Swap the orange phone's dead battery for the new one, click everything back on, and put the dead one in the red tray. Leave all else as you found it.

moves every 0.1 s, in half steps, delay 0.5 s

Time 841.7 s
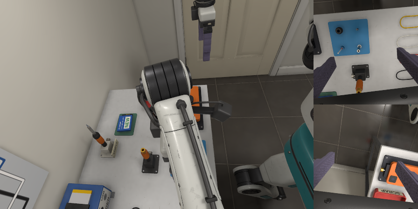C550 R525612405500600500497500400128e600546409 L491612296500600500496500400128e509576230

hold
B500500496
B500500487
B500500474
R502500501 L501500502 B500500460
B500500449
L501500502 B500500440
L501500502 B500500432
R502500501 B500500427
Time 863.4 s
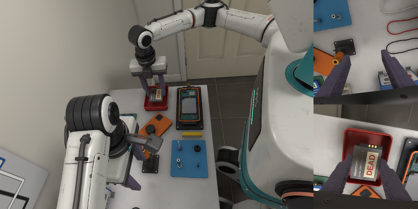C550 R470643378501600500600499491055e532585419 L463617288500600499486499401064e465569216

hold
hold
R500496500
R500472500
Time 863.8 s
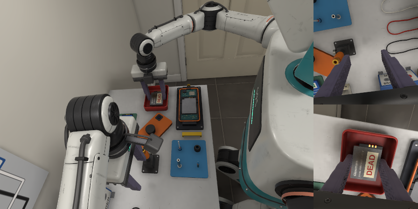C550 R470647378500600500600500491055e533588419 L463617288500600500486499401064e465569216

R498448499
R481448485
R462466470
R441484449500498500500
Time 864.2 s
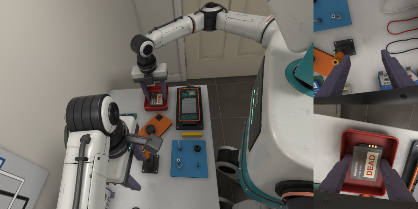C550 R470647378501600500600499491062e533588419 L463617288500600500486499401064e465569216

R423494434500496500508
R415500426501494502500e429484411 Le500500500
R415502426501494502500
R421500434501496502500
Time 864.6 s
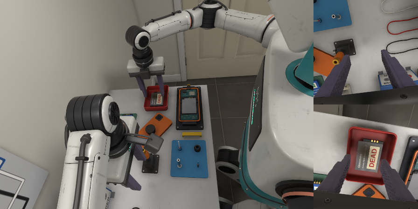C550 R465637373501600500600499491062e528583415 L463617288500600499486499401064e465569216

R431502444501496502500
R448508461
R468512476501498504500
R484510490
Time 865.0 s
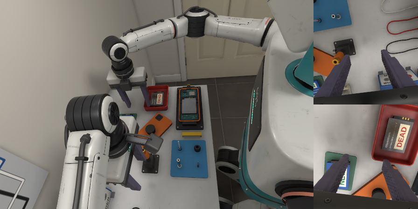C550 R449637359502600500600498495070e513581396 L463617288500600499486499401064e465569216

hold
R498500501
hold
R498502501
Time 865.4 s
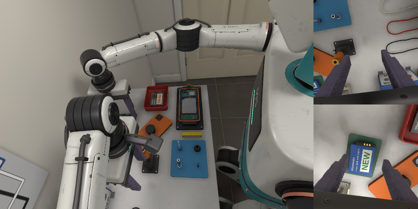C550 R437639350501600500600499497070e506580379 L463617288500600499486499401064e465569216

R498516501
R498532499
R498532499
R498522501
R498510501
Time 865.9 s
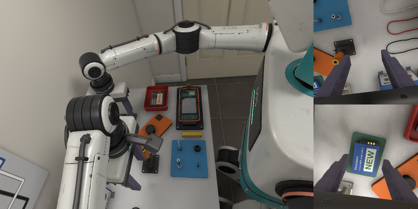C550 R437639350500600500600500497070e506580379 L463617288500600500486499401064e465569216

hold
hold
R500500500500500500460
R500500500500502500460
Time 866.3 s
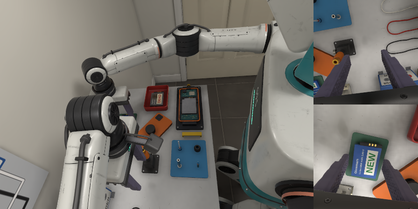C550 R437644350500600500600500497070e506583379 L463617288500600500486499401064e465569216

R500500500500502500460
R502500499500500500460
R500498500500498500490
R500480500500500500490
R504460499500500500490
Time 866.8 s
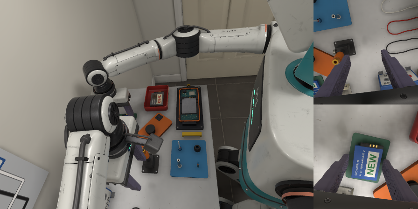C550 R436645350500600500600500497070e506583378 L463617288500600500486499401064e465569216

R520458502
R540468507e515484548
R566482511
R588490515499502498500
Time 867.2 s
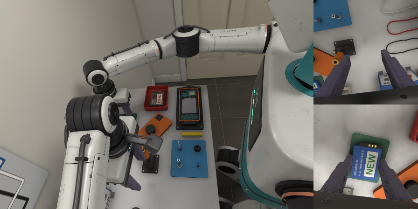C550 R436645350500600500600500497055e506583378 L463617288500600499486499401064e465569216

R601498515
R603500516499504496500
R601500515e548508569
R601500515499504496500e550504562
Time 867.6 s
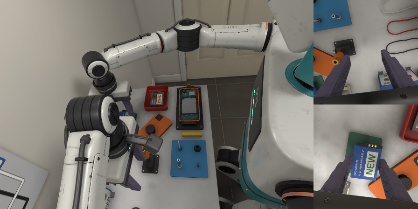C550 R442637351500600501600500497055e509580389 L463617288500600500486500401064e465570216

R603500516499504498500e550508556
R603502516499504498500e554506554
R601500517499504496500
R597500516499504496500
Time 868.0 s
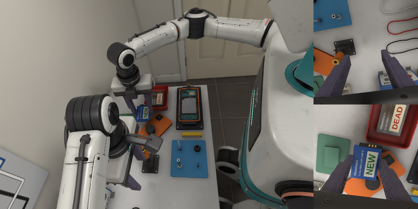C550 R464636354499600500600501495055e520582406 L463617288500600500486500401064e465570216

R584504514
R566510509501502498500
R541518504
R520522502
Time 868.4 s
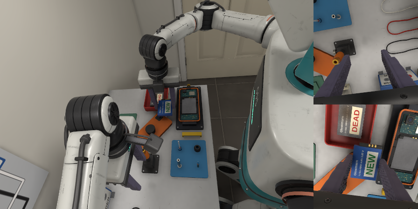C550 R486637358499600500600501492055e532583418 L463617288500600500486500401064e465570216

R507514502
R502504499
hold
hold
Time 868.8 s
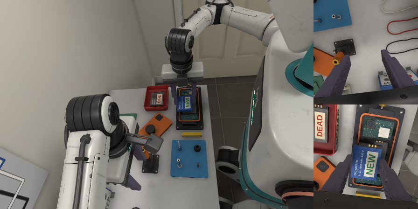C550 R502639360500600500599500490055e540585424 L463617288500600500486500401064e465569216

R498502501
hold
R500504500
R500506500
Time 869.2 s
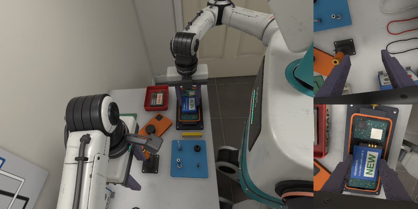C550 R503641360500600500599500490055e540586424 L463617288500600500486499401064e465569216

R500508500
R500508500
hold
hold
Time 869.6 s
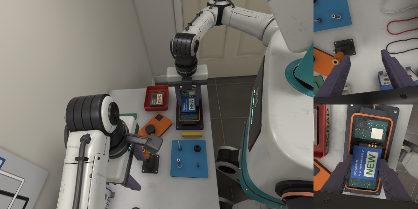C550 R503641360500600500599500490055e540586424 L463617288500600500486499401064e465569216

R500504500500500500514
R500504500500500500512
hold
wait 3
R500492500
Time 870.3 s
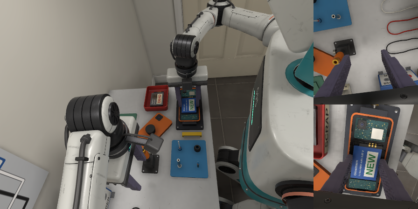C550 R503642360500600500599500490055e540587424 L463617288500600500486499401064e465569216

R500480500
R500474485500500500516
R498478461
R497486430
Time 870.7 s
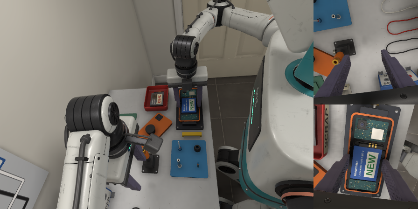C550 R503643360500600500599500490067e540587424 L463617288500600500486499401064e465569216

R496494405
R496500397e421490428
R495502403498500501500e432488429
R498510425
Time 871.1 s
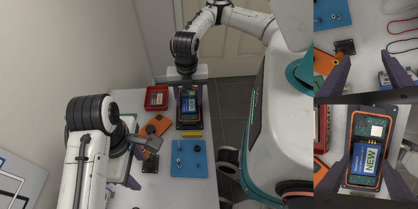C550 R503638357500600500599500490078e537585422 L463617288500600499486499401064e465569216

R499522456
R499522482
R500512494
hold
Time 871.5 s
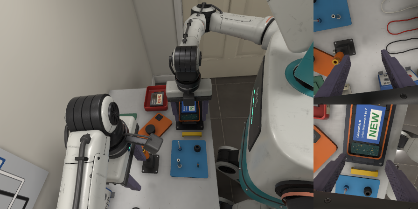C550 R502638336500600501599500490083e520583407 L463617288500600499486499401064e465570216

hold
hold
R499516502
R499530504
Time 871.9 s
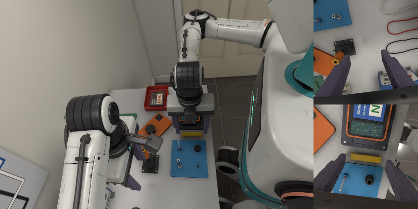C550 R502641330500600500599500490083e517585402 L463617288500600499486499401064e465570217

R501530504
R500522500
R500512500
R500504500
hold
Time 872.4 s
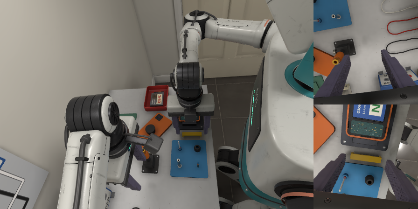C550 R502644330500600500599500490083e517587403 L463617288500600500486500401064e465570216

R500500500500500500460
R500500500500498500460
R500500500500500500460
hold
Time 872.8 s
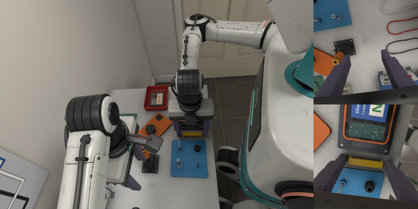C550 R502648330500600500599500490083e518588403 L463617288500600500486499401064e465570216

R500500500500500500460
R500500500500500500490
R500496500500500500490 L501500502
R498472501500500500490 L500500519
R499448502 L500500542
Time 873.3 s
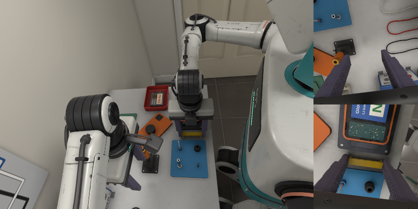C550 R502648330500600500600500490069e518588403 L463617288500600500486499401064e465570216

R500444519 L502500568500498500500
R502454539 L502500589500496500500
R504474568e549460556 L502502602501494502500e483482595
R505492592e568470573 L503502606502492501500e490482597
R508500600e579496574 L504500608502490501500e497486599
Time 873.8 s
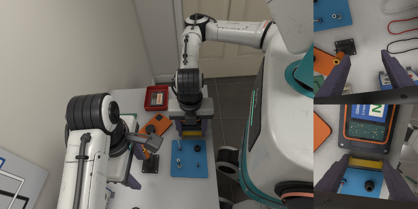C550 R502642330500600500600500490069e518585403 L463617293500600499486499401064e464569221

R507502598 L501504606500490500500
R505502586 L500518594501490502500
R505506570 L501538577502492501500
R503516543 L499558546502494501500
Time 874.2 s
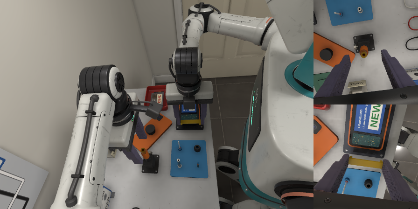C550 R502635341500600500600500490069e527579414 L463617311500600499490499401064e460566241

R501520523 L501566516502494501500
R499514509 L501558502
L500540500
L500522500
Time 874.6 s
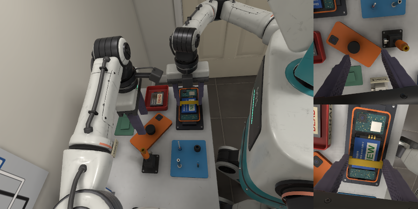C550 R504636361500600499600500490069e543581426 L464620332500600499497499400064e462567261

hold
hold
hold
R500502500 L500522500e499504498
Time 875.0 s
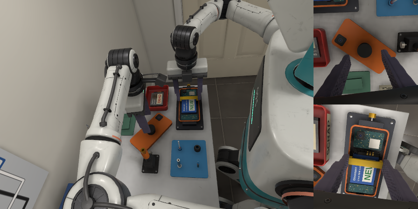C550 R504639366500600500600500490069e546583427 L464632336499600499501499400064e461573262

L498542501500498500500
R500504500 L499548502
R500506500 L499544502500498500500
R500506500 L499534502
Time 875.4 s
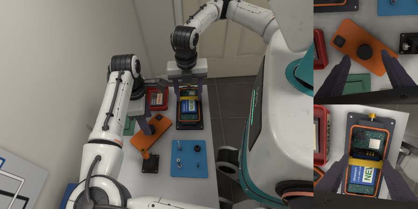C550 R504639366500600500600500490069e546582427 L464634336499600500500500400064e461573262

R500506500 L498524501
hold
hold
L500500500
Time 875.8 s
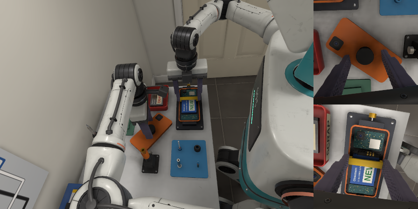C550 R504640366500600500600500490069e546583427 L464643337499600500502500400064e460577262

hold
hold
L502498501
R498502501
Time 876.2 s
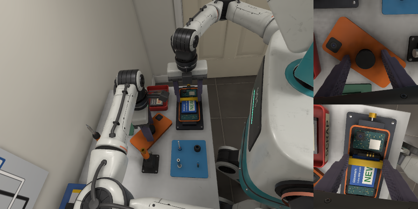C550 R504641366500600500600500490069e546583427 L464646337499600500502500400064e460579262

R498504501 L502498501
R499508498
R499508498
R500508500
R500508500500502500514 L500500500500500500460
L500502500500500500460
R500506500500500500500 L498502501499500498460
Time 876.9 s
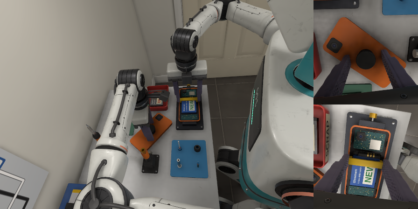C550 R504641366500600500600500490069e546584427 L464646337499600500502500400064e460579262

hold
R500500500 L500498500500500500460
L500498500501500502490
L500500500500500500490
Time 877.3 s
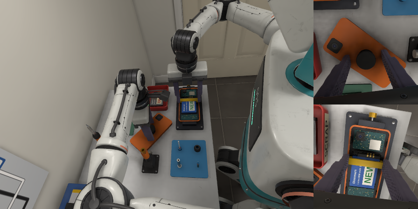C550 R504642366500600500599500490069e546584427 L464646337499600500502500400064e460579262

L500500500500500500490
hold
hold
hold
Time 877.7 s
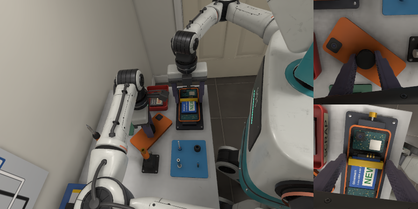C550 R504643366500600500599500490083e546584427 L464646337500600500502500400036e460579262

hold
R500480500 L500472500
R502458506 L502446501500498500500
R506442525 L513440509500488500500
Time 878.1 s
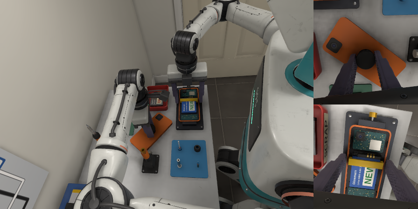C550 R504643366500600500599500490083e546584427 L464646337499600500502500400036e460579262

R510440553500500500540 L531452520500476500500
R516454579500500500540e570480529 L555472536500472500500e514472538
R519472597500500500540e584490529 L575490546500470500500e518482553
R521484604499500498540e585498524 L583498552500470500500e523490560
R521486604499500498540 L583500554499472498500
